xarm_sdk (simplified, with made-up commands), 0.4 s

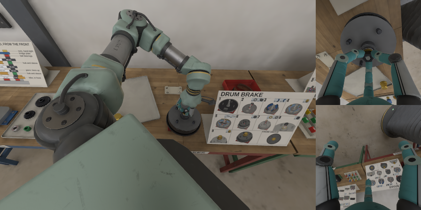R 363 -406 459, 0 0 -100, 0 100 0, 142, tips 0 -82 147, 71 41 147, -71 41 147. L 417 218 146, 0 0 -100, -57 -82 0, 18, tips 0 15 146, 14 -10 146, -17 -8 147. Base. Head 48 54. Camera 75 53 682, 39 44 -81, 74 -67 0
right.set_servo_cartesian([363.2, -406.4, 459.1, 179.9, -0.1, 179.9])
right.set_gripper_position(850)
right.move_thumb(0.0, -81.8, 146.7)
right.move_index(70.7, 40.8, 146.7)
right.move_middle(-70.8, 40.8, 146.7)
left.set_servo_cartesian([416.8, 218.4, 146.0, -179.8, 0.0, -34.9])
left.set_gripper_position(108)
left.move_thumb(0.0, 15.2, 146.2)
left.move_index(14.1, -9.7, 146.2)
left.move_middle(-16.8, -8.1, 146.8)
base.move(0.0, 0.0, 0.0)
head.move(47.9, 54.0)

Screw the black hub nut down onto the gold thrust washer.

right.set_servo_cartesian([362.9, -406.5, 459.1, 179.9, -0.1, 179.9])
right.move_index(70.7, 40.7, 146.8)
right.move_middle(-70.7, 40.7, 146.8)
left.set_servo_cartesian([416.5, 219.0, 145.9, -179.8, 0.0, -39.8])
left.set_gripper_position(212)
left.move_thumb(0.0, -18.8, 121.2)
left.move_index(-25.0, 14.3, 106.2)
left.move_middle(26.1, 14.1, 104.7)
